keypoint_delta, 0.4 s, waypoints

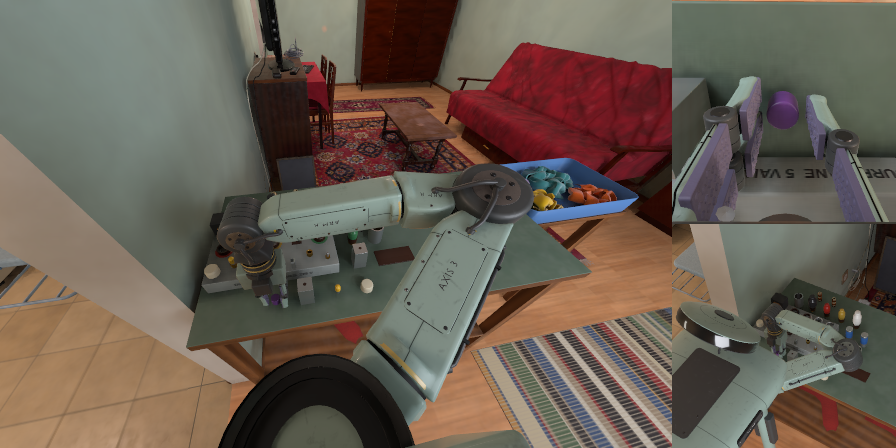R -146 501 250, 0 100 0, -98 0 -18, 32. Base. Camera 532, 0 71 70, 100 0 0

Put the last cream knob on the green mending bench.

R487443505 B500500500
